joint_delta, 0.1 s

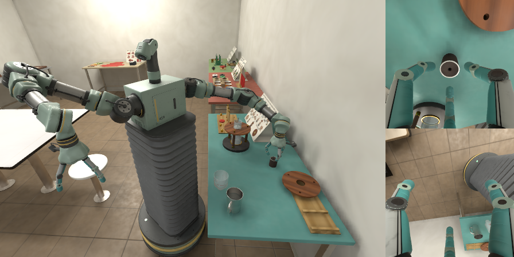R joints 38 133 -48 138 -89 78 80, 172 -471 376, 0 0 -100, 0 100 0, 142, tips 0 -82 147, 71 41 147, -71 41 147. L joints 71 52 -96 56 -111 78 -68, 531 502 87, 0 1 -100, 64 -77 0, 64, tips 0 40 147, 35 -20 147, -35 -20 147. Torso joints 413. Base. Camera 841 -529 867, -62 60 -50, 71 70 -4

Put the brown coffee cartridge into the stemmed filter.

Rm500500500 L479484506470509482491501t500500500i500500500m500500500 B500500500
